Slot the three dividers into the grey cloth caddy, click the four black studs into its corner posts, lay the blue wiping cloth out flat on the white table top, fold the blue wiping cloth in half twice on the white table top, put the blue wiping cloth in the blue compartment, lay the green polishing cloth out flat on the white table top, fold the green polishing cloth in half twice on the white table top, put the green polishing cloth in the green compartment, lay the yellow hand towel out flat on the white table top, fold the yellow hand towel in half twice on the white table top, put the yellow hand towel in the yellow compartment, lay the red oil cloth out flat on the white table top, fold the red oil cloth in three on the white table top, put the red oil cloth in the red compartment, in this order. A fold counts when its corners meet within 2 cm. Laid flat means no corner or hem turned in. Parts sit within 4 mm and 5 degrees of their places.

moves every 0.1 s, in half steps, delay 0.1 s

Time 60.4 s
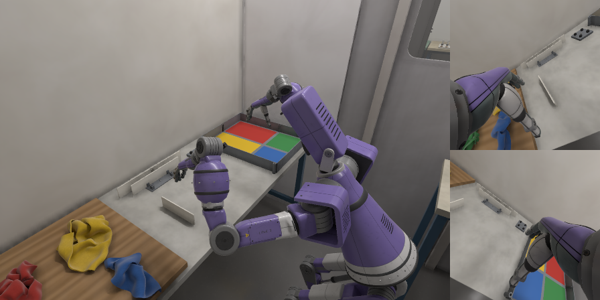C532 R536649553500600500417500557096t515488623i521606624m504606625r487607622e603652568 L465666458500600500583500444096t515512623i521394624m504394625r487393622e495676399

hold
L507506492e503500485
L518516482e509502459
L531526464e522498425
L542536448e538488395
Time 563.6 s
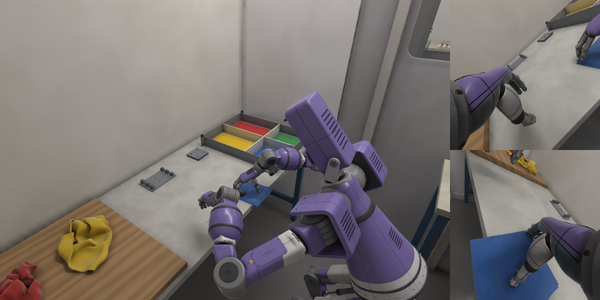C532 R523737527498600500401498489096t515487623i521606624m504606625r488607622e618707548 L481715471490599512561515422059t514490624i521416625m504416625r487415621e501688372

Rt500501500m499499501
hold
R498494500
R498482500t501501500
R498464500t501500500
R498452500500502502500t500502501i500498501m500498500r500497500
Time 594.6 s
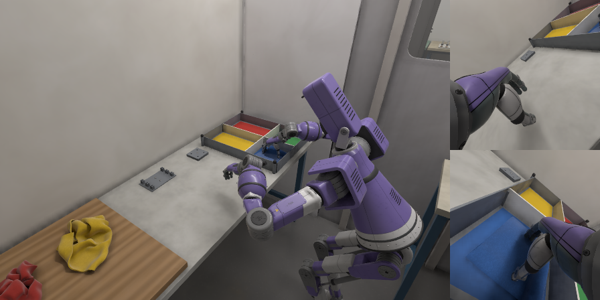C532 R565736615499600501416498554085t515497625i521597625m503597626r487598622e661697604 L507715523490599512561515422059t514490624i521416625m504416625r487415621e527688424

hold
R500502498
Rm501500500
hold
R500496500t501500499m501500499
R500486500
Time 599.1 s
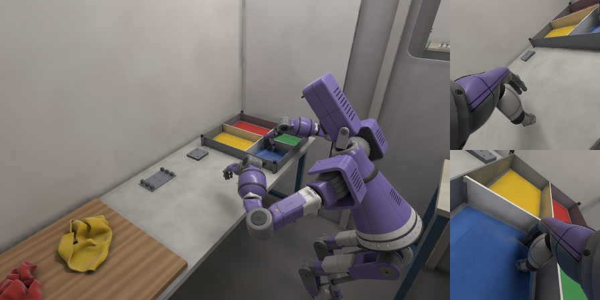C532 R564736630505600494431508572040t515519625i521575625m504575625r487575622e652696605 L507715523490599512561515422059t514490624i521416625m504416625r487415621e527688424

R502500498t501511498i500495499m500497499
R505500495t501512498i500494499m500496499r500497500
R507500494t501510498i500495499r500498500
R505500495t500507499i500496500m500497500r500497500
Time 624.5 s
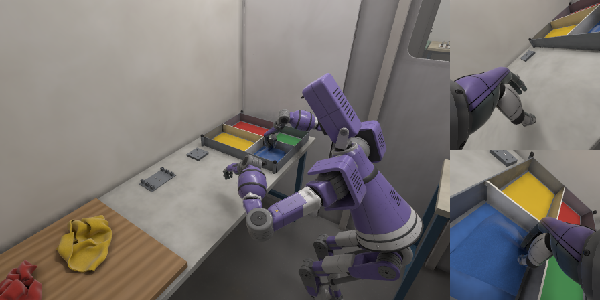C532 R567729627517598488420521556020t515530624i521564625m504564625r487565622e652688607 L507715523490599512561515422059t514490624i521416625m504416625r487415621e527688424

R507502494
R507504494
R507506494
R505508495
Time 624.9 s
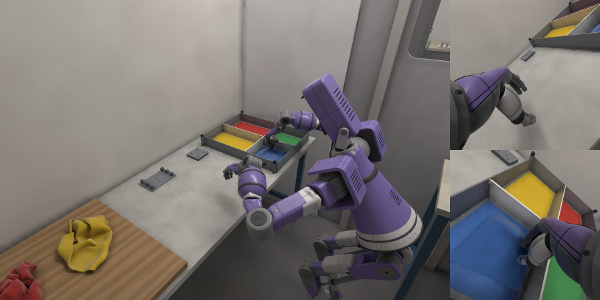C532 R569730626517598488420521556020t515529624i521564625m504564625r487565622e654688607 L507715523491599512561515422059t514490624i521416625m504416625r487415621e527688424

R505508495
R505508495
R505508495
R503510497
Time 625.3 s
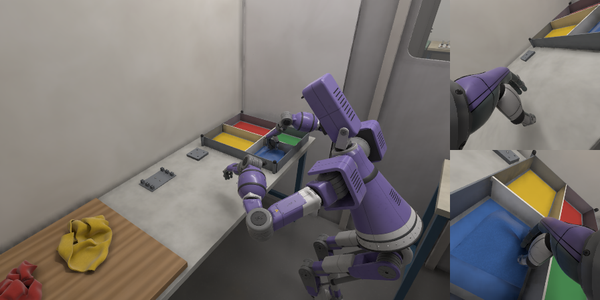C532 R570731624517598488420521556020t515529624i521564625m504564625r487565622e655689607 L507715523490599512561515422059t514490624i521416625m504416625r487415621e527688424

R503510497
R503512497
R502512500
R500512500
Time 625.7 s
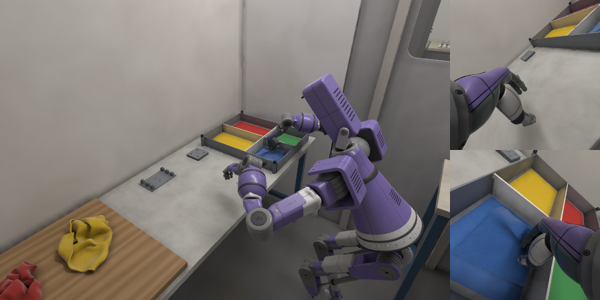C532 R571733624517598488420521556019t515529624i521563625m504563625r487565622e657690607 L507715523490599512561515422059t514490624i521416625m504416625r487415621e527688424

R500512500i500503500m500502501
Rm500503501
Ri501504501
Ri501504501m500504502
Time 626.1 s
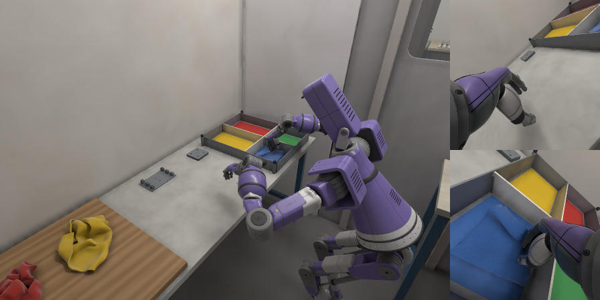C532 R571734624517598488420521556018t515529624i521562625m504562624r487565622e657690607 L507715523490599512561515422059t514490624i521416625m504416625r487415621e527688424

Ri501505502m500505502
hold
R502508498500500502500m500505502
R502510498503500505500i500505501m500505502
R502510500507500511500i500505501m500506502
R504512499512500516500i500506501
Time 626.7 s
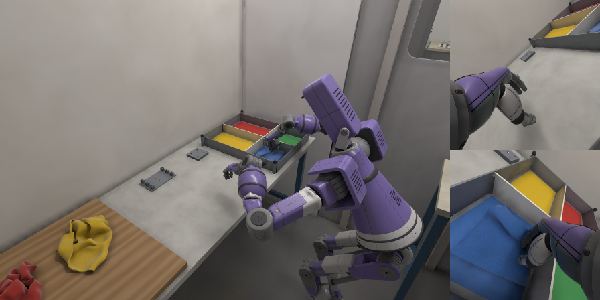C532 R571734624513599491419516556019t515529624i521563625m504563625r487565622e658690607 L507715523490599512561515422059t514490624i521416625m504416625r487415621e527688424

R504514499513500520500m499506502
R504514499513500520500t500499500i500507501m499507502r500501500
R502512502507500513500t500497500i500510501m499510502r500504500
R497510503t500499500i500508501m500509503r500502500
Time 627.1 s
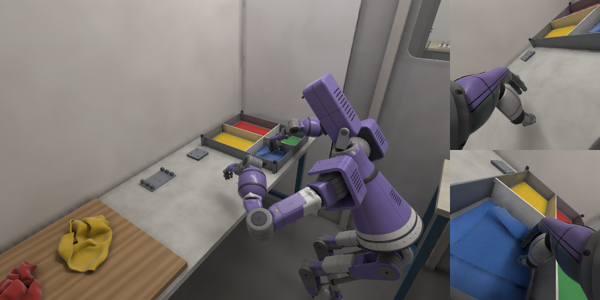C532 R572735623499600501418499557020t515529624i521564625m504564625r487565621e667690606 L507715523490599512561516422059t514490624i521416625m504416625r487415621e527688424

R493510506t500494500i500514500m500514502r500508500
R491510506t500498500i500509500m500510502r500504500
R491508506t500493500i500514500m500516502r501509500
R493508506497500497500t500498500i500509501m500512502r501506501
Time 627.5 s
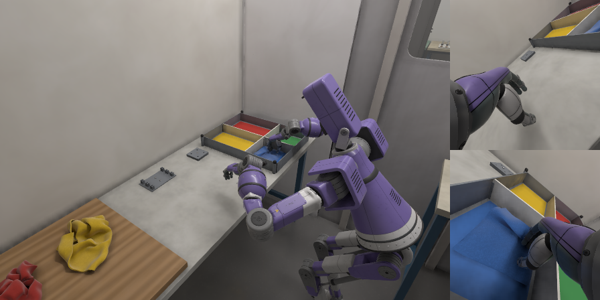C532 R571735624498600501418498557030t515525624i521571625m504569625r487570621e667691606 L507715523490599512561515422059t514490624i521416625m504416625r487415621e527688424

R493508506t500493500i500514500m500518501r501511500
R493510508t500497500i500509500m500513501r500507500
R493510508t500492500i500513499m500517500r500511500
R493510508t500496500i500508500m500512501r500507500
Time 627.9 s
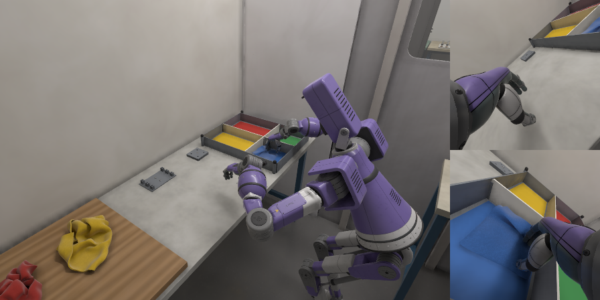C532 R570735625499600500418499557046t515520624i521581625m504579625r488579621e666691606 L507715523490599512561515422059t514490624i521416625m504416625r487415621e527688424

R493510508497500497500t500492500i500511499m500517500r500512500
R493510508t500496500i500506499m500512500r499508500
R493510506t500491500i500510499m500517499r499512500
R493510506t501492500i500508499m500515499r499511500
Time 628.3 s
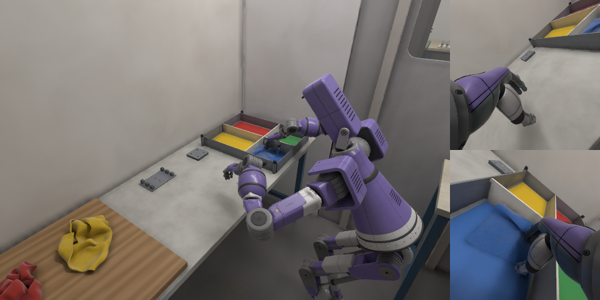C532 R569735626500600500418500557062t514512624i521591624m504588624r488588621e664692606 L507715523490599512561515422059t514490624i521416625m504416625r487415621e527688424

Ri500506500m500513500
Ri500501500
Ri500498501m500506501r499503500
Ri500494501m500504501r499501500
Rt500501500
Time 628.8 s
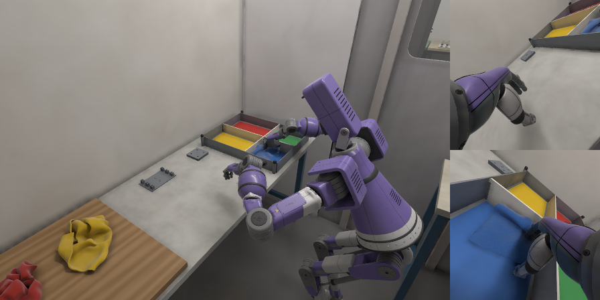C532 R568735626500600500418499557076t515505624i521596624m504596624r488595621e663692606 L507715523490599512561515422059t514490624i521416625m504416625r487415621e527688424

R497506503495500495500t500502500i500493501m500496501r500495501
R493504504494500493500t500503500i500493501m500493501r500494501
R489500507492500490500t500504500i500494500m500495500r500494501
R487494505489500486500t499505500i500495500m500494500r500494500
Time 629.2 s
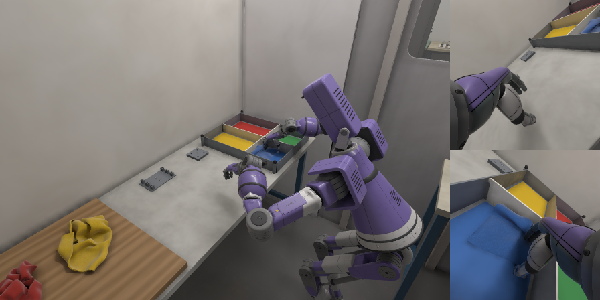C532 R567735627501600499418501557068t516506624i521588626m504590625r487590621e662692606 L507715523490599512561515422059t514490624i521416625m504416625r487415621e527688424

R483494508489500486500t499509500i500491500m500491500r500490500
R480496511491498488500t500505500i500494500m500488500r500489500
R480496511492498490500t500508500i500490500m500488500r500488500
R480498511494500491500t500510500i500488500m501489500r500489500e461490500
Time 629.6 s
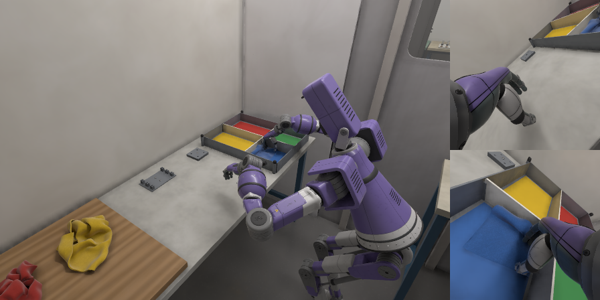C532 R565733628511599492419513557050t515514625i521579626m503578625r487579622e653691606 L507715523490599512561515422059t514490624i521416625m504416625r487415621e527688424

R488502509502500502500t500510500i500495500m501496500r500495500
R498504502511500514500t500505500i500495500m500496501r500496500
R505506497515500521500t501506499i500495499m500498500r500493500
R505508497516500525500t500500499i500499500m500500501r500498500
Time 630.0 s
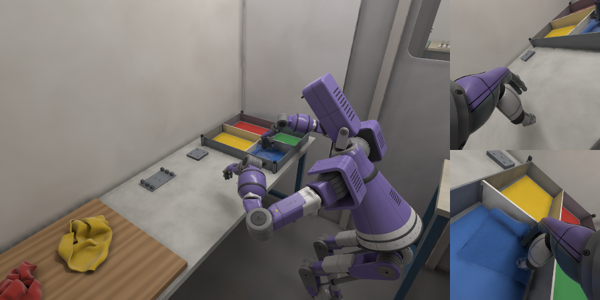C532 R562733630510599494418511557030t515524625i521569625m504568625r487570622e651691607 L507716523491599512561515422059t514490624i521416625m504416625r487415621e527688424

R505508497516500525500t500503500i500498500m500499500r500498500
R505506497518500525500t500508498i500496499m500498499r500496500
R503506497515500523500t501510498i500494498
R503506497513500522500i500495499m500498500r500496500
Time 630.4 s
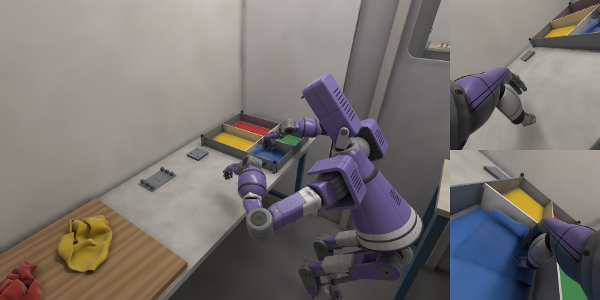C532 R562735630491599507418489557023t515528624i521566625m504565625r487565622e662693605 L507715523491599512561515422059t514490624i521416625m504416625r487415621e527688424

R505506495t500501500i500499500m500500501r500499500
R507504492500500502500t499495501i500504501m500502501r500504500
R507502494497500497500t499487502i500510501m500508500r500510500
R507502496497500495500t499491502i500505501m500503500r500506500
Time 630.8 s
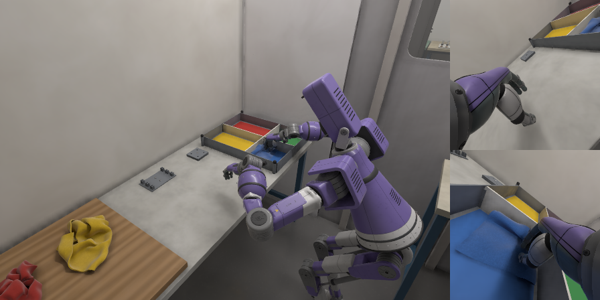C532 R563735629482598512420478556014t516534622i521562624m504565625r487562622e667694604 L507715523491599512561515422059t514490624i521416625m504416625r487415621e527688424

R507504496496500493500t500485502i500507500m500507500r500508500
R507506494496500493500i500502500m500502500r500502500
R507506496494500493500t500481501i500507500m500507500r500507500
R507506496494500493500t499485502i500502501m500502501r500501500
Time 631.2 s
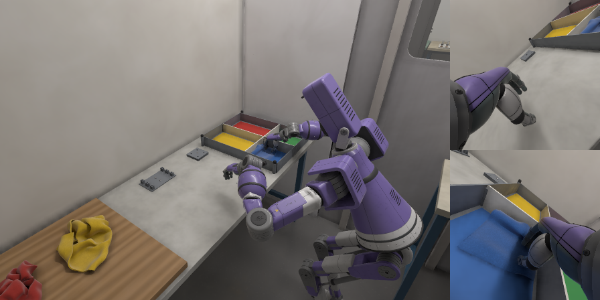C532 R564735628486598510419482556029t515527623i521571625m504571625r487572622e667693605 L507715523490599512561515422059t514490624i521416625m504416625r487415621e527688424

R507506496496500493500t499479501i500506500m500508500r500506500
R509506496496500493500t499484501i500501500m500504500r500502500
R509508496497500495500t500479500i500507500m500510500r500507500
R509508496497500495500t500484500i500502500m500506501r500503500
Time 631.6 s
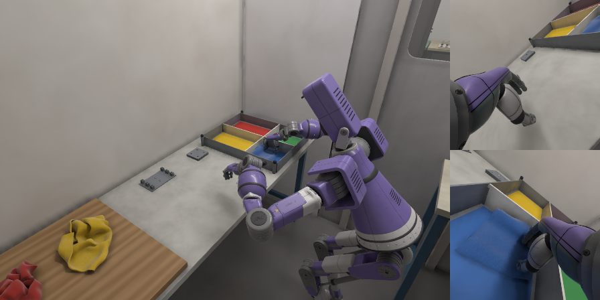C532 R566735627490599507419488557045t515516624i521576625m504577625r487577622e666692605 L507715523490599512561515422059t514490624i521416625m504416625r487415621e527688424

R507508494495500495500t501481499i500507500m500510501r500508500
R505508495497500495500t501482499m500510501r500507500
R503510497497500497500t502482498i500504500m500510500r500507500
R503512497i500499500m500506500r500503500
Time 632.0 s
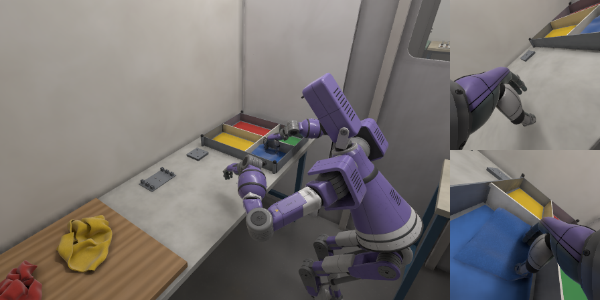C532 R567735626492600505418491557057t514510624i521582625m504582625r487583622e666692605 L507715523490599512561515422059t514490624i521416625m504416625r487415621e527688424

Rt501501500i500496500m500499500r500493500
Rt501513500i500491499m500496500r500491500
Rt501524498i500487498m500494500r500492500
Rt501522497i500488498m500493500r500495500
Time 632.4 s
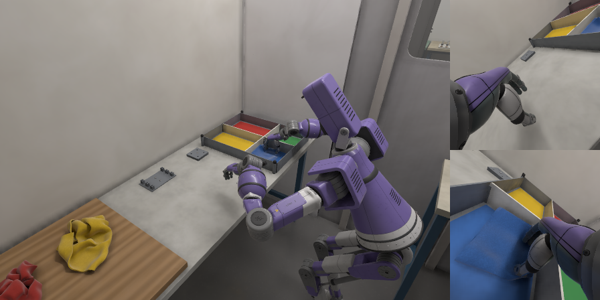C532 R567735626493600504418492557053t515512624i521579625m504580624r487581622e666692605 L507715523490599512561515422059t514490624i521416625m504416625r487415621e527688424

Ri500491499m500492500r500493500
Rt500507499i500494500m500492500r500490500
Rt500499501m500493500r500490500
Rt499497501i500498501r500492500
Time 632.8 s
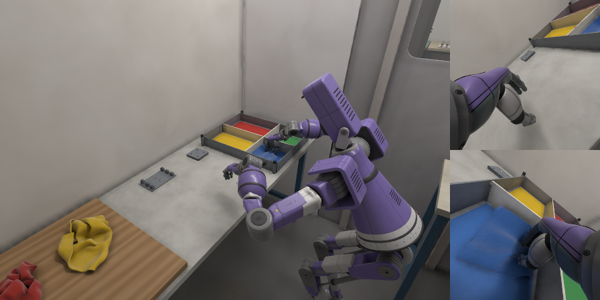C532 R567736626493600504418492557022t516531622i521566624m504571624r487572622e666692605 L507715523490599512561515422059t514490624i521416625m504416625r487415621e527688424

Rt500498501i500498501m500496501r500494500
Rt499500500i500498500m500497500r500495500
Ri500497500m500496500r500495500
Rr500495500
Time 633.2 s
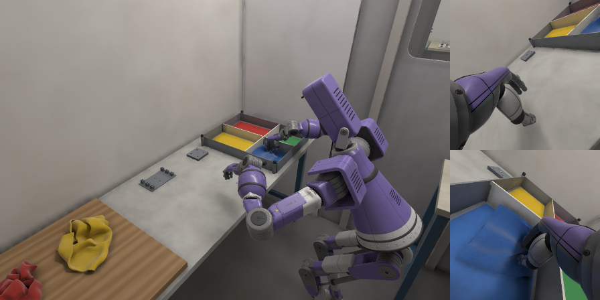C532 R567736626493600504418492557019t516531623i521563625m504566625r487564622e666692605 L507715523490599512561515422059t514490624i521416625m504416625r487415621e527688424

hold
Rt500499501m500498500
Rt499498501m500499500r500498499
Rt499497501i500501500
Rr500497499
hold
Rt499497501
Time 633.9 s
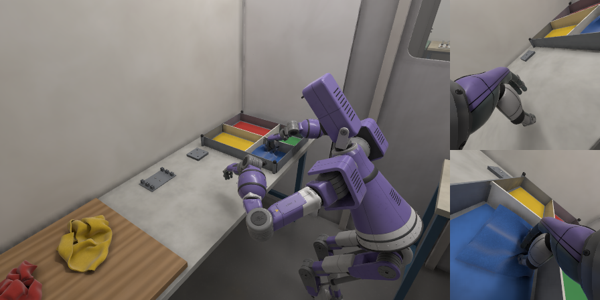C532 R567736626493600504418492557017t516531623i521562624m504563625r487559622e666692605 L507715523490599512561515422059t514490624i521416625m504416625r487415621e527688424

R502504498
R503504493500500498500t499496501
R504506491i500500501
R506504488
R505504487498500498500
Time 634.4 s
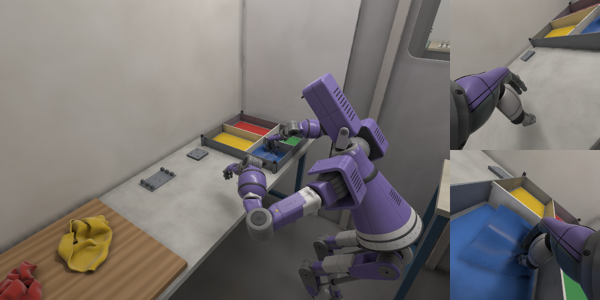C532 R567736625494600504418492557017t515530623i521562625m504563625r487558622e666692605 L507715523490599512561515422059t514490624i521416625m504416625r487415621e527688424

R505504485497500497500
R505504485t501498501m500499501
R505502485
R504502483498500498500i500499500r500499500
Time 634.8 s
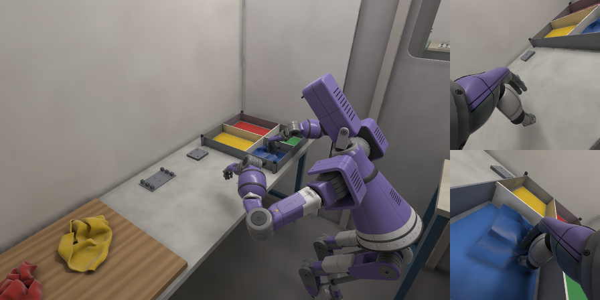C532 R569736622495600504418494557018t514529624i521562626m504563625r487558621e667692605 L507715523490599512561515422059t514490624i521416625m504416625r487415621e527688424

R504502483i500498500m500498500r500498500
R505502485497500497500
R505502487t500501500
R503504487r500498500
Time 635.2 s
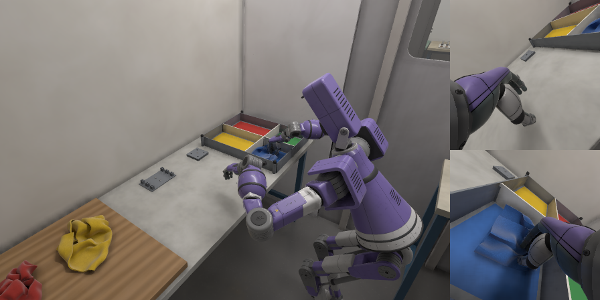C532 R570736619496600503418495557019t515528624i521561626m504562626r487556622e667692605 L507715523490599512561515422059t514490624i521416625m504416625r487415621e527688424

hold
Rm500498499
Ri500499499
hold
Ri500499500
hold
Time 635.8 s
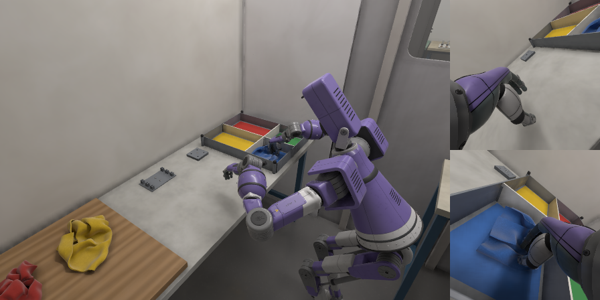C532 R570736618497600502418496557017t515529624i521560625m504561625r487555622e668692605 L507715523490599512561515422059t514490624i521416625m504416625r487415621e527688424

R499496496
R499488496m500499500
R498478498e497486505
R498472500
R500470500t500498500i500507500m500506500r501509500
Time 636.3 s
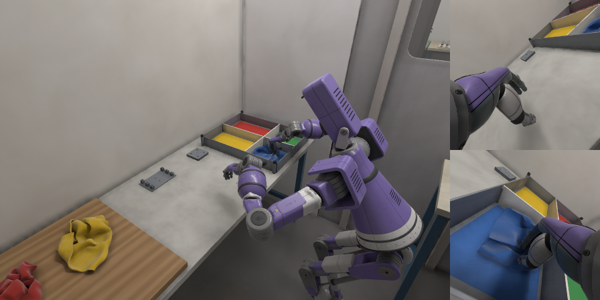C532 R570733617497600502418496557016t515529624i521560625m504560625r487555622e667691605 L507715523490599512561515422059t514490624i521416625m504416625r487415621e527688424

R503468503t500501500i500504500m500504500
R506456509500488500500t500495500i500509500m500508500r500514500
R509444512500476500500t500499500i500502500m500502500r500505500
R508438517500470502500t500494500i500506500m500506500r500508500
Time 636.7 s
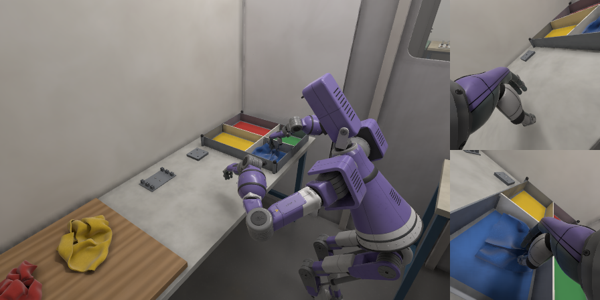C532 R571726618497600502416496554022t515528624i521565625m504565625r488564622e668687606 L507716523491599512561515422059t514490624i521416625m504416625r487415621e527688424

R508440519500470502500t500490500i500510500m500510500r500510500
R506450517500474502500t500485500i500515500m500515500r500515500
R505464513500480500500t500487500i500513500m500513500r500513500
R504478507500488500500
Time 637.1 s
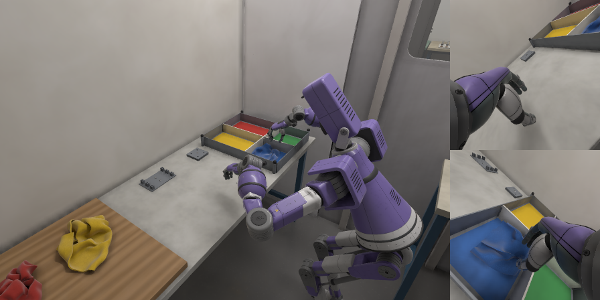C532 R572713622495600502406495535044t515518624i521576626m504576625r488577622e670683607 L507715523490599512561515422059t514490624i521416625m504416625r487415621e527688424

R500494502
hold
hold
R494508491500506502500
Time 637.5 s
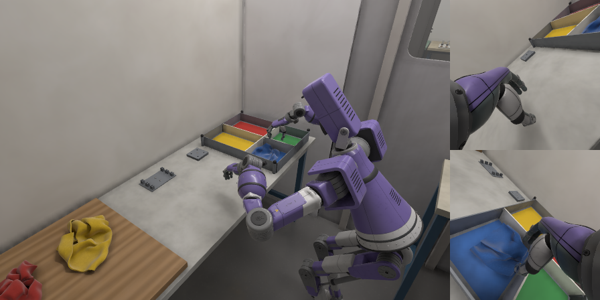C532 R573710623495600501405495530059t515510624i521584626m504584625r488584622e670682607 L507715523490599512561515422059t514490624i521416625m504416625r487415621e527688424

R487518480501514504500r500499500
R479530470503520505500
R475538462503524505500t500501500i500499500m500499500
R472540455503526505500
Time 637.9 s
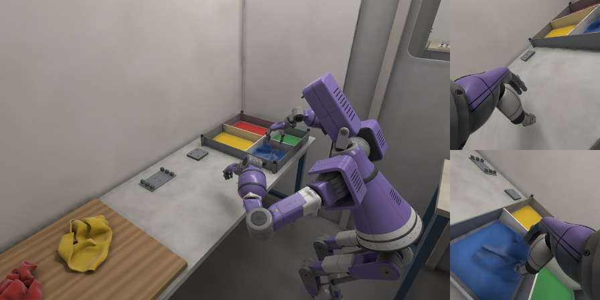C532 R569715618492600504409492541059t515510624i521584626m504584625r488584622e669684607 L507715523490599512561515422059t514490624i521416625m504416625r487415621e527688424

R472536459504526507500
R478534468503520505500
R487532480501514504500e485516497
R494530491
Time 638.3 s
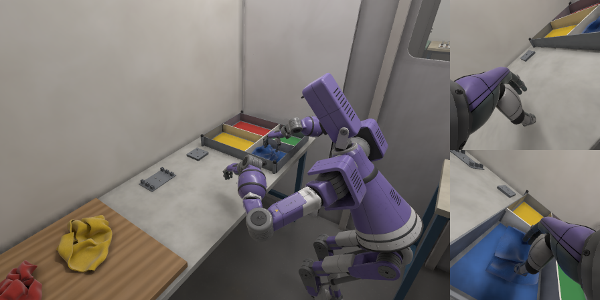C532 R564723610489599507418487555058t515510624i521583626m504583625r488584622e664690606 L507715523490599512561515422059t514490624i521416625m504416625r487415621e527688424

R498526498
R498524500
R498520502
R500520502
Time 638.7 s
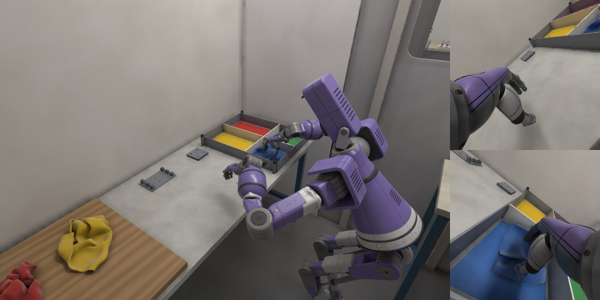C532 R563728610489599507419486557058t515510624i521583626m504583625r488584622e663692606 L507715523490599512561515422059t514490624i521416625m504416625r487415621e527688424

R502522502m500501500
R502522500
R502522498
R502520498t500498500
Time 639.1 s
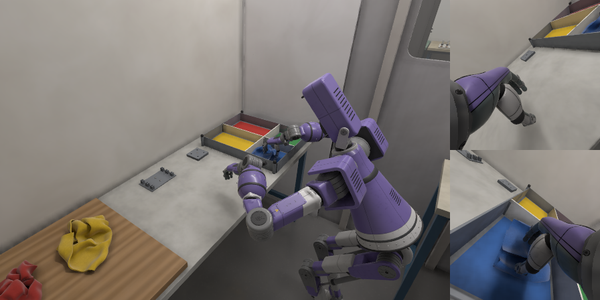C532 R563733610489599507419486557056t515512624i521583626m504584625r488584622e664694605 L507715523490599512561515422059t514490624i521416625m504416625r487415621e527688424

R500512500
R500506500
Rt501499500
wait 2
R502504500t501497501i500502500m500501500r500502500
R503504497t501496501i500503500m500502500r500503500
R503506497500500498500t501492500i500505500m500504500r500505500
